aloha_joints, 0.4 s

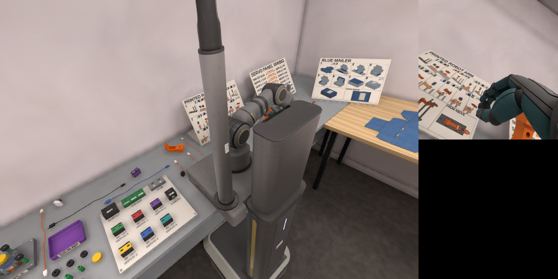R joints 85 70 -9 74 -86 -104 51, 256 -423 156, 82 25 -52, 56 -14 82, 13, tips 13 24 104, 20 48 105, 5 52 105. Torso joints 585. Base. Camera -386 402 785, 66 -42 -62, -61 -78 -11
[1.490, 1.229, -0.161, 1.288, -1.509, -1.809, 0.896, 0.17, 0.013, 0.024, 0.104, 0.020, 0.048, 0.105, 0.005, 0.052, 0.105, 0.585, 0.000, 0.000, 0.000]

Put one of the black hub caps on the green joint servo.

[1.620, 1.392, -0.031, 1.016, -1.293, -1.801, 1.171, 0.00, 0.014, 0.036, 0.101, 0.019, 0.043, 0.103, 0.005, 0.046, 0.102, 0.585, 0.000, 0.000, 0.000]
